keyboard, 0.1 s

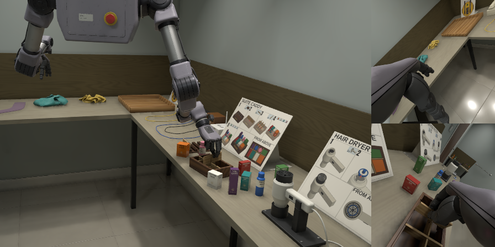R 165 583 1546, 11 99 -4, 56 -10 -82, 0, tips 15 41 124, 21 54 126, 5 54 125, -12 43 56, -28 40 51. L -770 341 2015, 0 100 0, 4 0 -100, 96, tips 15 12 123, 26 -105 124, 5 -106 125, -16 -106 122, -40 -102 103. Base. Camera 668, 1 28 96, 100 -5 0

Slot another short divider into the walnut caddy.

-
